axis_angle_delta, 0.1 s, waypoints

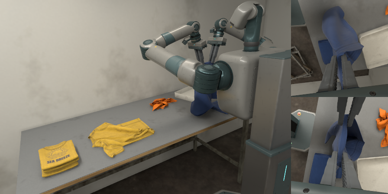R 515 -189 377, -3 32 -95, 100 9 0, 12. L 508 -94 375, 2 -31 -95, 100 9 0, 11. Base. Camera -599 823 665, 86 -37 -34, -42 -90 -8

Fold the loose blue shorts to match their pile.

right position: 0.4 -2.6 0.0; rotation: -0.47 0.05 -0.88 0.8; gripper: 0.6
left position: 0.4 -2.5 0.0; rotation: -0.09 0.96 -0.26 3.3; gripper: 0.6
base: 0.0 0.0 0.0
